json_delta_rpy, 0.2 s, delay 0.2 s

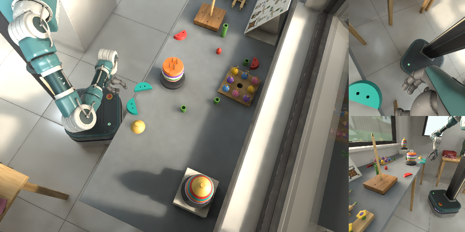R 300 -161 852, 58 -13 -81, -81 -3 -58, 35, tips 15 21 125, 24 71 125, 6 71 125, -10 41 66, -21 38 60. Base. Camera 471 -813 2061, 7 37 -93, 100 -8 4

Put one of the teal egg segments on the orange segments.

{"arm": {"position": {"x": 3.2, "y": 9.3, "z": -7.0}, "rotation": {"roll": -0.7, "pitch": -7.5, "yaw": -2.2}, "grip": 0.32, "thumb": {"thumb_x": 0.0, "thumb_y": 0.4, "thumb_z": -0.5}, "ring": {"ring_x": 0.0, "ring_y": 0.7, "ring_z": 0.5}, "little": {"little_x": -0.1, "little_y": -0.1, "little_z": 0.5}}}
